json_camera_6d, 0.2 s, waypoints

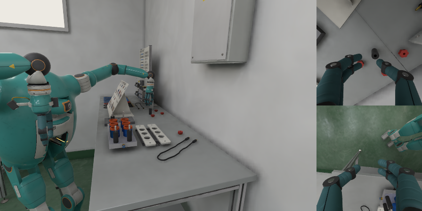R -375 106 556, -4 97 24, -48 -23 85, 40, tips 0 -29 146, 12 28 147, -12 28 147. L -73 -16 1393, -5 98 19, 47 -15 87, 33, tips 0 25 146, 12 -25 147, -12 -25 146. Base. Camera 390, 2 -98 -22
{"right": {"position": [-0.375, 0.106, 0.556], "rotation": [-0.875, 0.082, -0.476, -0.482, -0.226, 0.847], "gripper": 0.040, "thumb": [0.000, -0.029, 0.146], "index": [0.012, 0.028, 0.147], "middle": [-0.012, 0.028, 0.147]}, "left": {"position": [-0.073, -0.016, 1.393], "rotation": [-0.883, -0.137, 0.450, 0.467, -0.148, 0.872], "gripper": 0.033, "thumb": [0.000, 0.025, 0.146], "index": [0.012, -0.025, 0.147], "middle": [-0.012, -0.025, 0.146]}, "base": [0.000, 0.000, 0.000]}

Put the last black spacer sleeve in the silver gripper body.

{"right": {"position": [-0.375, 0.106, 0.556], "rotation": [-0.875, 0.082, -0.477, -0.482, -0.226, 0.846], "gripper": 0.040, "thumb": [0.000, -0.029, 0.146], "index": [0.012, 0.028, 0.147], "middle": [-0.012, 0.028, 0.147]}, "left": {"position": [-0.068, -0.015, 1.409], "rotation": [-0.883, -0.136, 0.450, 0.468, -0.156, 0.870], "gripper": 0.032, "thumb": [0.000, 0.025, 0.146], "index": [0.012, -0.024, 0.147], "middle": [-0.012, -0.024, 0.147]}, "base": [0.000, 0.000, 0.000]}
